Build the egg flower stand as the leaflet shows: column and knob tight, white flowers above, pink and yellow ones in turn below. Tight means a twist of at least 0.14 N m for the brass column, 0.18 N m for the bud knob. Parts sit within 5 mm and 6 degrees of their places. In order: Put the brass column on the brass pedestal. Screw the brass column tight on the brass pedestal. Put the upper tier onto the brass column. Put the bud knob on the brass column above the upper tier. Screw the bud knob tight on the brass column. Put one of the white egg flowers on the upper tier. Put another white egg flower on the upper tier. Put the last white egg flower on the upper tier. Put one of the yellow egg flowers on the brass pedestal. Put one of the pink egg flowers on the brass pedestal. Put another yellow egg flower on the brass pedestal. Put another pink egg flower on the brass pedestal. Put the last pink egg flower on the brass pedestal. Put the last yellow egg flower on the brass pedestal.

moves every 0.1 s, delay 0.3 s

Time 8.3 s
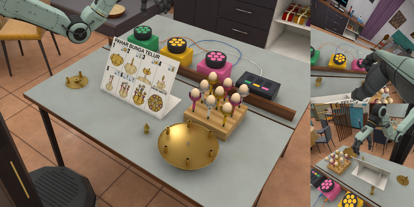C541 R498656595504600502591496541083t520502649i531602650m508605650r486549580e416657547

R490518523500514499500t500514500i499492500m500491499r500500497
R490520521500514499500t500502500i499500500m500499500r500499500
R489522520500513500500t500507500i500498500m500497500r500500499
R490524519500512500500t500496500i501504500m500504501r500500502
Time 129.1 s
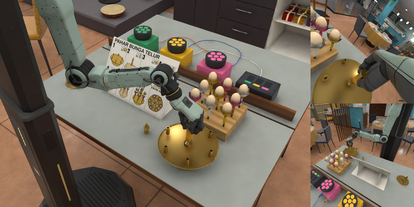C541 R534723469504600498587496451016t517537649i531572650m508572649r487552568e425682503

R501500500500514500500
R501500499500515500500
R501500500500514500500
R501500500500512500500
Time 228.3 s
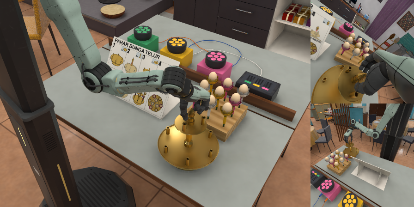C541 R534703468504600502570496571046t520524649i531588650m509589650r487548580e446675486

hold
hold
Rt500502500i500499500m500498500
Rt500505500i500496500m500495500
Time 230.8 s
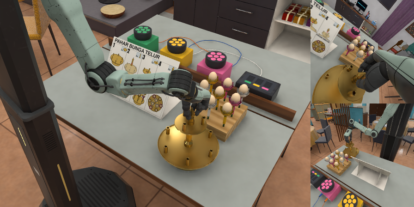C541 R534703467502600503568496573021t519535649i531576650m508573650r487549572e449673484

R500500502500528500500r500501498
R500499501500528500500r500501498
R500499501500528500500
R500500501499528500500
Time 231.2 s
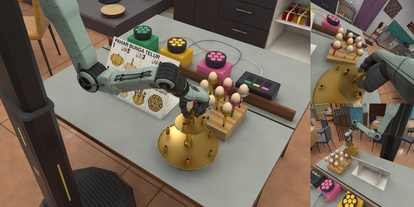C541 R534703468503600502592496538020t518535649i530576650m508573650r487550569e439678491

R500500501499528499500
R501499501499529499500
R501500501499529500500
R501500501500528500500t504508498r500501500
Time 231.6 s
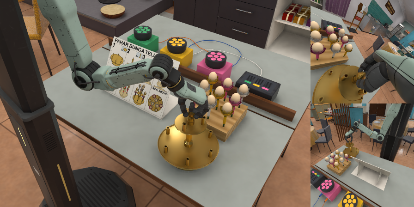C541 R534703468504600500600496496020t518535649i530576650m508573650r487551568e433681497

R501500501500528500500
R501500501499528500500
R501499501499528500500
R501499501500528500500
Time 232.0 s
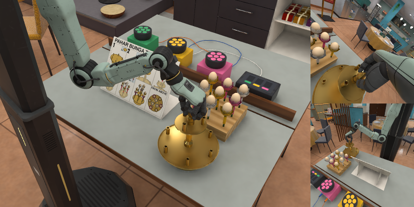C541 R534703468504600499589496455020t519535648i530576650m508573650r487551568e430681501

R502499501500529501500
R502499501500529501500
R502499501499528500500
R502499500499528500500
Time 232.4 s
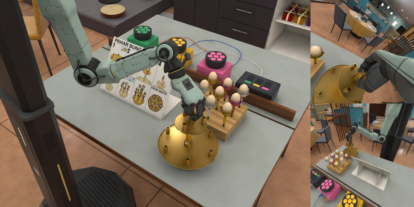C541 R534703469503600497562496422020t519535648i530576650m508573650r487552568e433681503

R502499500500528501500
R502500500500528501500
R502500499500523501500
R501499499500516501500
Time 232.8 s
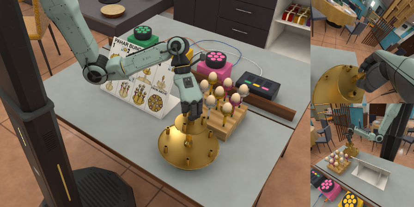C541 R534703469501600496524496403020t519535648i530576650m508573650r487552568e441679504

R501499499500508500500
R502499499500503500500
hold
hold
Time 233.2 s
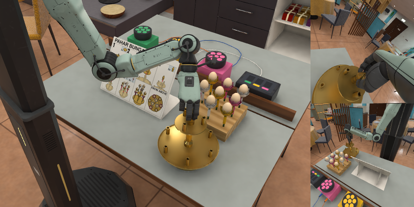C541 R535703469500600496495496400020t519535648i530576650m508573650r487552568e451675504

Rt502504499i500499499m500499499
Rt499500500i500499500m500499500
Rt500499500i500501500m500501500
R501500499m500501500
Rt501500500i500502500m500502500
Rt501500500i500502500m500502500
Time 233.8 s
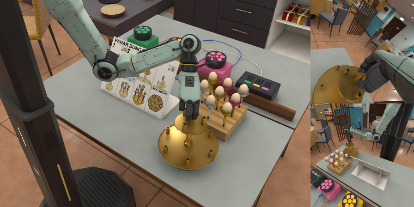C541 R535703469500600496493496400021t519534648i530576649m508573650r487552568e451675504

Rt501496500i500505500m500505500r500500501
Rt501491500i500508500m500511500r500498505
Rt501489499i500510500m500512500r500497508
Rt501494500r500497508
Rt500499500r500499506
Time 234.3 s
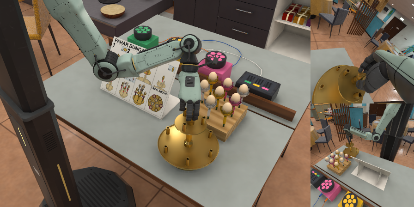C541 R535703469500600496493496400027t519531649i530579650m508576650r487552568e452675504

Rr500500504
R500500501500495500500r500500503
R500500501500487500500i501500500
R500500500500477500500
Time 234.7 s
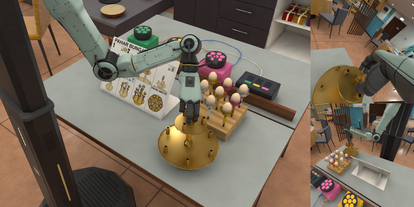C541 R535703469500600496493496400046t520522649i530588650m508588650r487548577e452675504

R500500500500467500500
R499500500500462500500
R499500500500461499500
R500500500500461499500
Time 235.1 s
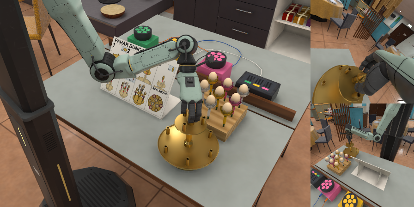C541 R535703469500600496513496401045t519524649i531588650m508588650r487548579e447677504

R500500500500463499500
R500500499501465499500
R499500499501465499500
R499499499500466499500
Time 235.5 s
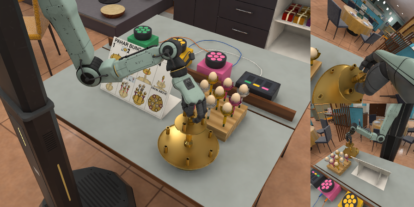C541 R535704469501600497566496425045t519524649i531588650m508588650r487548580e434681503

R500499500500466499500
R500500500501466500500
R500500499501466500500
R500500499501465500500
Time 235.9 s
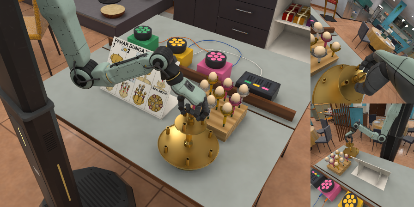C541 R534703469503600498595496468045t519524649i531588650m508588650r487548580e430681500

R500500500501463500500
R501500500501461500500
R501500499501460500500
R500499499500460501500
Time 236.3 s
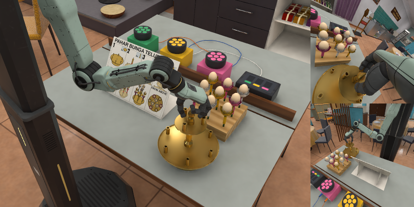C541 R534703468504600500598496520045t519524649i531588650m508588650r487548580e435680495

R500499500500461501500
R500499500501469501500
R499499500501478501500
R499499500501489501500
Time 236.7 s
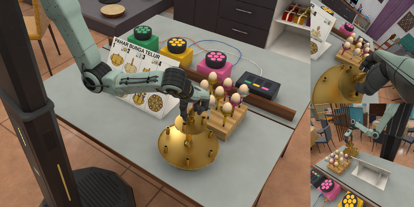C541 R534704468504600502569496572045t519524649i531588650m508588650r487548580e446675485

R500499501500497500500
R500499500500500500500
hold
R500500500t500502500i500498500m500498500
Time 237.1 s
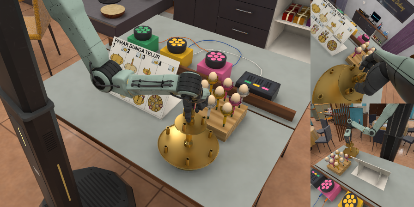C541 R534703467502600504541496591045t519524649i531588650m508588650r487548580e455670481

Rt500505500i500495500m500495500
hold
Rt500504500i500496500m500495500
Rt500504500i500496500m500495500
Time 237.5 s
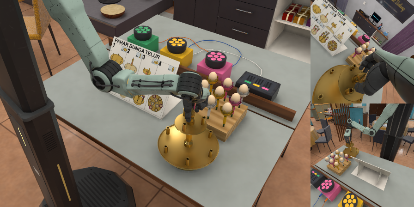C541 R534703467502600504540496591045t519524649i531588650m508588650r487548580e455670481

Rt500504500i500496500m500495500
Rt500504500i500496500m500495500
Rt500504500i500496500m500495500
Rt500504500i500496500m500495500
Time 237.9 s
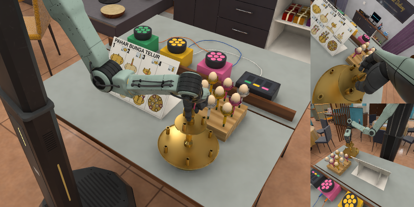C541 R534703467502600504540496591034t520529649i531583650m508582650r487548580e455670481

Rt500504500i500495500m500495500
Rt500499500i500495500m501500500
Rt500499500i500498500
Rt500505499m500498499
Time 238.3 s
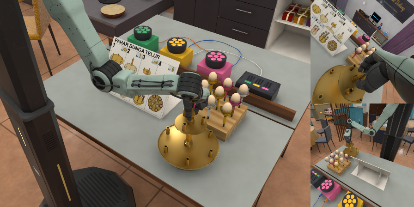C541 R534703467502600504541496591024t520534649i531577650m508576650r487548580e455670481

Rt500508498i499498499m499496499r500500497
R500500500500501500500t500507499r500500496
R500500500500506500500i499497499m500496499
R500499500500513500500r500500497
R500500500500520500500r500500497
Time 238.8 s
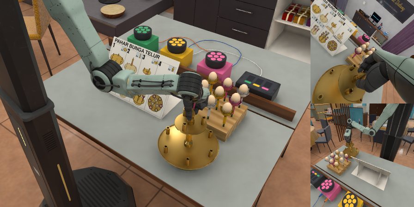C541 R534703468502600504541496591021t519535649i531575650m508575650r487548579e455670481

R499500500500526500500r500500497
R499500500500528500500
R500501501500528500500t501507498r500501497
R500501501499528500500t502508498i499496499m500496498
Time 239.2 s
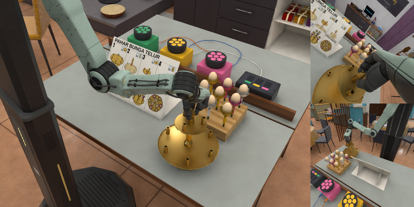C541 R534703468502600503557496582021t519535649i531575650m508574650r487549574e451672483

R499500500499528500500r500501497
R500500500500528499500r500501498
R500500500500528499500r500501498
R500500501499528500500t501508498r500501498
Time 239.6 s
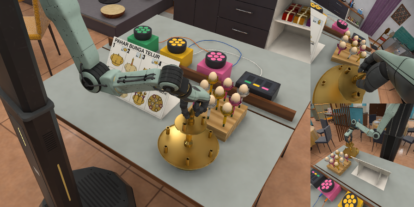C541 R534703468503600502586496551020t519535649i531575650m508574650r487549571e441677489

R500500501499528500500
R500500500499528500500
R500500500500527500500
R500500500500527500500
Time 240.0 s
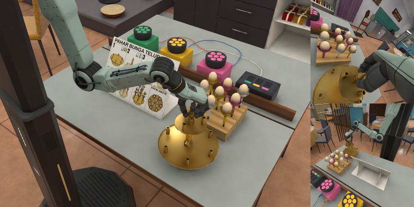C541 R534703468504600501599496510020t519535649i531575650m508574650r487551568e434680496

R500500500499528500500
R500500500499528500500
R500500500500528500500
R501500500500528500500
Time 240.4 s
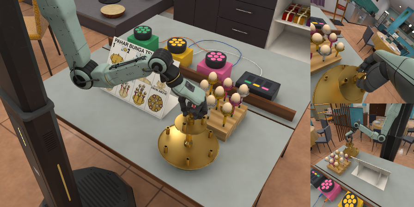C541 R534703469504600499595496469020t519535649i531575650m508574650r487551568e430681500

R501500500500528500500
R501500500500528501500
R501500500500528501500
R501500500500528501500
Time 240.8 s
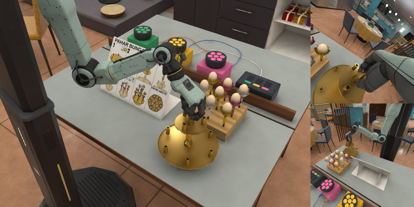C541 R534703469503600497573496432020t519535649i531575650m508574650r487551568e432681502

R500500500500528501500
R500500500500528501500
R501499500500527501500
R501499500500521501500
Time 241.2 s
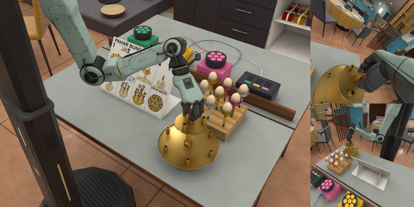C541 R535703469502600497538496408020t518534649i531574650m508574650r487551568e440679503

R501499500500515501500
R500499499500508500500
hold
Rt503509498i500498499r500501500
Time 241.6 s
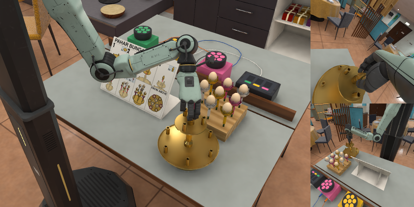C541 R535703469500600496500496400020t518534649i531574650m508574650r487551568e449676504

hold
hold
R501499500
hold
hold
